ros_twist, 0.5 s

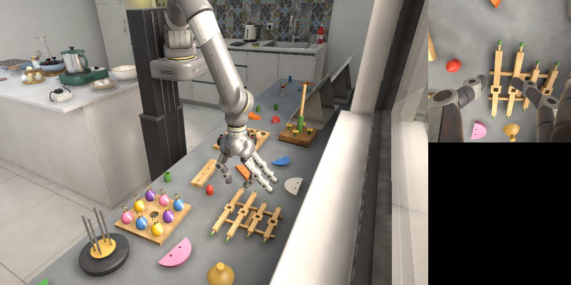R 523 -360 894, 5 -4 -100, 100 6 4, 40, tips 0 -33 176, 30 121 160, 0 31 179, -30 122 159. Base. Camera 840 -1044 1451, -45 76 -48, 87 49 -3

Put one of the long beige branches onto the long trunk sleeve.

twist: {linear: {x: 0.001, y: -0.012, z: -0.007}, angular: {x: 0.02, y: 0.00, z: -0.06}}
gripper: {position: 0.040}
thumb: {thumb_x: 0.000, thumb_y: 0.000, thumb_z: 0.000}
index: {index_x: 0.000, index_y: 0.000, index_z: 0.000}
middle: {middle_x: 0.000, middle_y: 0.000, middle_z: 0.000}
ring: {ring_x: 0.000, ring_y: 0.000, ring_z: 0.000}
cmd_vel: {linear: {x: 0.000, y: 0.000}, angular: {z: 0.000}}
